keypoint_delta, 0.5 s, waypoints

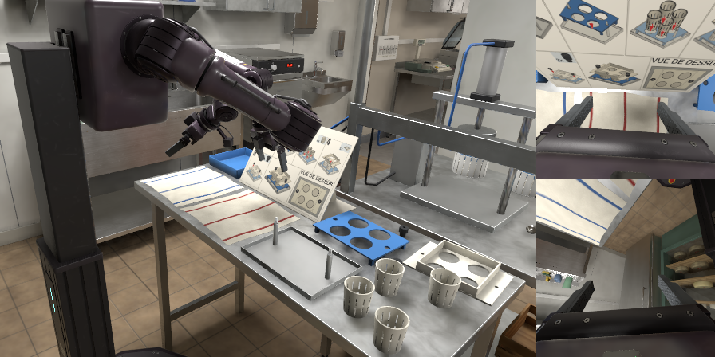R -258 402 1206, -71 63 30, -24 18 -95, 110. L 34 486 1293, 24 95 19, 63 0 -78, 110. Base. Camera 1501, 2 39 92, 100 -4 0

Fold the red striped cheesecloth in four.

R512515483562567478635578473 L500500500 B500500500
